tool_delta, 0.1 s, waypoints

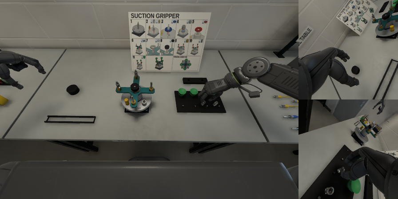R 271 436 280, 0 100 0, -100 0 0, 26, tips 12 20 105, 20 59 106, 5 58 106, -8 33 56, -18 33 50. L -398 270 259, 0 100 0, -42 0 -91, 64, tips 12 -1 105, 20 -78 105, 5 -78 105, -9 -34 56, -18 -33 50. Base. Head 0 57. Camera 492, 0 84 54, 100 0 0

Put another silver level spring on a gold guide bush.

R500500522499500500501t500500500i500500500m500500500r500500500l500500500 L500500500500500499501t500500500i500500500m501499500r500500500l500500500 B500500499 E498499
